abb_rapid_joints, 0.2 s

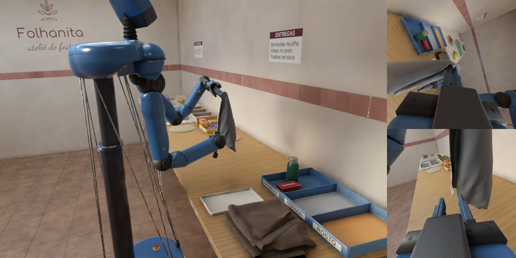R joints -11 -2 105 69 -64 -69, 487 56 208, 33 92 -22, 94 -33 0, 32. L joints 16 32 106 84 -107 12, 557 129 454, 15 -95 -28, -53 -32 79, 2. Torso joints 727. Base. Camera -116 -1397 720, 29 92 -28, 95 -31 -4
T_ROB_R: MoveAbsJ [-11.2,-2.2,104.5,68.8,-63.9,-69.4], vmax, fine, tool0;
T_ROB_R: g_MoveTo 32.4;
T_ROB_L: MoveAbsJ [15.6,32.0,106.5,84.0,-106.7,11.9], vmax, fine, tool0;
T_ROB_L: g_MoveTo 1.9;
Set_torso [727.4];
Set_base [0.0,0.0,0.0];

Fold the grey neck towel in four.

T_ROB_R: MoveAbsJ [-12.5,-1.9,103.7,68.5,-62.6,-69.3], vmax, fine, tool0;
T_ROB_L: MoveAbsJ [15.6,32.0,106.5,84.1,-106.7,11.9], vmax, fine, tool0;
T_ROB_L: g_MoveTo 0.0;
Set_base [0.0,-0.1,0.0];
